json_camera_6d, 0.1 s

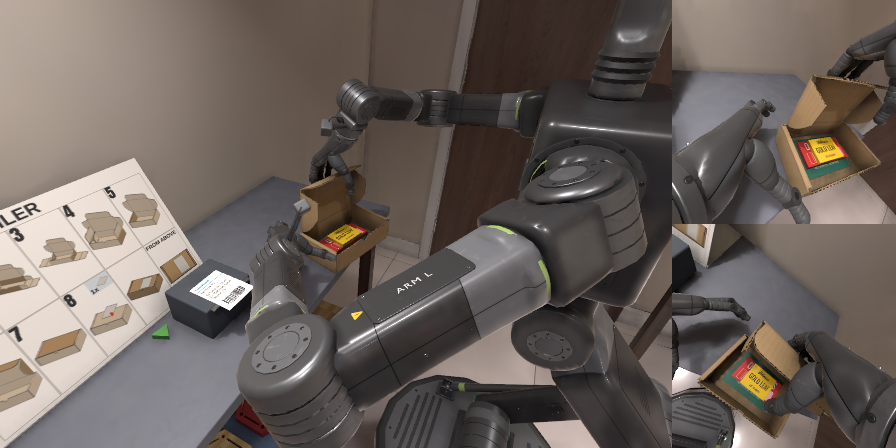R -5 -79 872, 22 89 40, -81 -6 58, 82, tips 15 -2 124, 21 95 125, 4 95 125, -12 96 122, -28 96 106. L -59 43 834, 57 17 80, 72 38 -59, 96, tips 15 36 106, 21 -130 107, 4 -130 108, -13 -131 104, -31 -125 84. Base. Camera 1364, 1 -84 -55
{"right": {"position": [-0.005, -0.079, 0.872], "rotation": [-0.544, 0.451, -0.707, -0.810, -0.064, 0.582], "gripper": 0.082, "thumb": [0.015, -0.002, 0.124], "index": [0.021, 0.095, 0.125], "middle": [0.004, 0.095, 0.125], "ring": [-0.012, 0.096, 0.122], "little": [-0.028, 0.096, 0.106]}, "left": {"position": [-0.059, 0.043, 0.834], "rotation": [0.401, -0.911, -0.097, 0.717, 0.378, -0.586], "gripper": 0.096, "thumb": [0.015, 0.036, 0.106], "index": [0.021, -0.130, 0.107], "middle": [0.004, -0.130, 0.108], "ring": [-0.013, -0.131, 0.104], "little": [-0.031, -0.125, 0.084]}, "base": [0.000, 0.000, 0.000]}

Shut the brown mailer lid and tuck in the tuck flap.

{"right": {"position": [-0.005, -0.079, 0.872], "rotation": [-0.544, 0.451, -0.708, -0.810, -0.064, 0.582], "gripper": 0.082, "thumb": [0.015, -0.002, 0.124], "index": [0.021, 0.095, 0.125], "middle": [0.004, 0.096, 0.125], "ring": [-0.012, 0.096, 0.122], "little": [-0.028, 0.096, 0.106]}, "left": {"position": [-0.053, 0.050, 0.842], "rotation": [0.390, -0.917, -0.084, 0.744, 0.367, -0.558], "gripper": 0.096, "thumb": [0.016, 0.036, 0.107], "index": [0.021, -0.130, 0.107], "middle": [0.004, -0.130, 0.108], "ring": [-0.012, -0.131, 0.104], "little": [-0.030, -0.125, 0.084]}, "base": [0.000, 0.000, 0.000]}
